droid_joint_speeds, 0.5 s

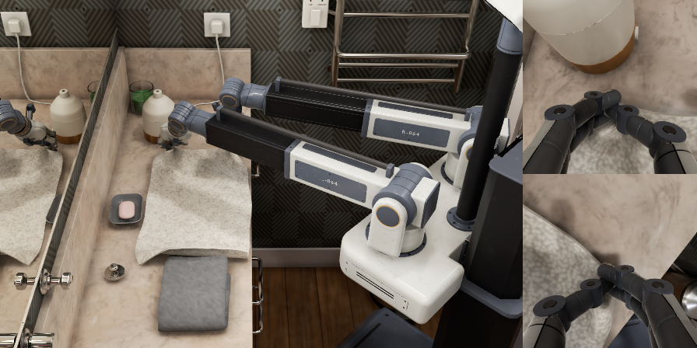R joints -29 91 253 -15 -84 122, 698 118 43, 24 -16 -96, -6 -99 15, 0, tips 0 -4 144, 12 -4 145, -12 5 147. L joints 11 88 232 23 -57 28, 828 245 46, 56 -22 -80, -62 -75 -23, 0, tips 0 3 144, 12 3 144, -12 -5 147. Torso joints 615. Camera -540 1280 1308, 53 -56 -63, -72 -70 1

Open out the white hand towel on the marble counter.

[0.00, -0.04, 0.017, -0.12, -0.01, 0.05, 1.00, 0.000, 0.000, 0.000, 0.000, 0.000, 0.000, 0.000, 0.000, 0.000, -0.02, -0.04, 0.015, 0.03, 0.05, -0.03, 1.00, 0.000, 0.000, 0.000, 0.000, 0.000, 0.000, 0.000, 0.000, 0.000, 0.000]
